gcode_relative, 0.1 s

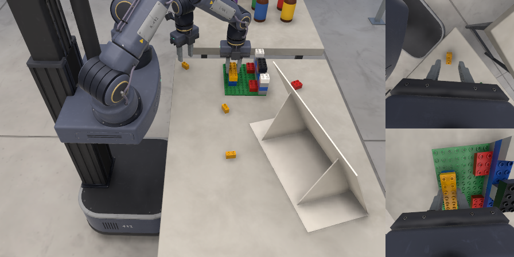R 457 137 51, 0 0 -100, 100 1 0, 30. L 265 213 58, 1 -1 -100, 74 67 0, 42. Base. Camera 328 -894 851, -2 67 -75, 100 3 0

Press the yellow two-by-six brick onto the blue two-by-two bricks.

T1 G91 G1 X-0.3 Y0.1 Z-1.0 A0.0 B0.0 C0.0 S0.1
